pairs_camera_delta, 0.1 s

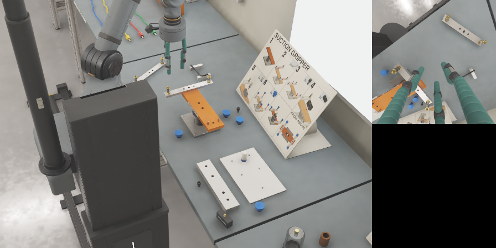R -50 -228 1919, 0 74 67, -57 -55 61, 56. Base. Camera 1273, 0 -74 -67

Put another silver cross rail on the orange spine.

position x=-34 y=-28 z=+37 rotation rx=+0.5 ry=-3.7 rz=-3.4 | base forward=+0 left=+0 turn_left=+0.0
